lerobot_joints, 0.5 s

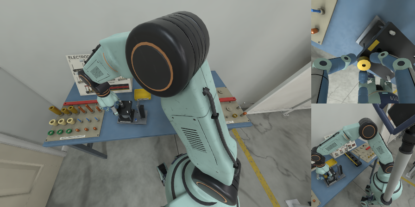R joints -32 24 95 -4 55 142, 428 269 1010, 0 1 -100, -30 -95 -1, 31, tips 0 -22 146, 20 11 146, -21 12 147. Torso joints 280. Base. Head -24 54. Camera 39 180 1520, 53 -24 -81, -41 -91 0
{"j1.pos": -31.9, "j2.pos": 23.7, "j3.pos": 95.2, "j4.pos": -4.5, "j5.pos": 54.5, "j6.pos": 141.7, "grip.pos": 22, "thumb_x.pos": 0.0, "thumb_y.pos": -22.4, "thumb_z.pos": 146.0, "index_x.pos": 20.5, "index_y.pos": 10.7, "index_z.pos": 146.5, "middle_x.pos": -21.0, "middle_y.pos": 12.3, "middle_z.pos": 146.6, "t1.pos": 280.0, "forward.pos": 0.0, "left.pos": 0.0, "turn_left.pos": 0.0, "pan.pos": -24.0, "tilt.pos": 54.3}

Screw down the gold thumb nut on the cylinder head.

{"j1.pos": -31.8, "j2.pos": 23.8, "j3.pos": 95.0, "j4.pos": -4.4, "j5.pos": 54.7, "j6.pos": 118.3, "grip.pos": 25, "thumb_x.pos": 0.0, "thumb_y.pos": -25.9, "thumb_z.pos": 146.9, "index_x.pos": 22.6, "index_y.pos": 13.3, "index_z.pos": 146.2, "middle_x.pos": -22.9, "middle_y.pos": 13.2, "middle_z.pos": 146.6, "t1.pos": 280.0, "forward.pos": 0.0, "left.pos": 0.0, "turn_left.pos": 0.0, "pan.pos": -24.0, "tilt.pos": 54.3}
